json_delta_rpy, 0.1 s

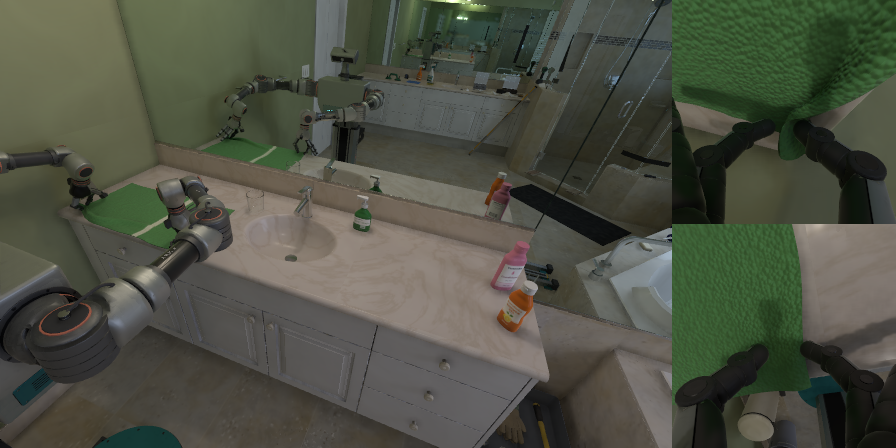R 618 84 28, 12 7 -99, -16 -98 -9, 27, tips 0 -23 145, 23 100 132, 0 22 147, -23 100 131. L 619 638 28, 4 44 -90, -97 -18 -13, 15, tips 0 17 144, 23 -95 136, 0 -15 145, -23 -95 135. Base. Camera -76 -743 795, 78 25 -57, 35 -93 7

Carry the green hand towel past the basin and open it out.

{"right": {"grip": 0.31}, "left": {"grip": 0.32, "thumb": {"thumb_x": 0.0, "thumb_y": -0.9, "thumb_z": 0.2}}}
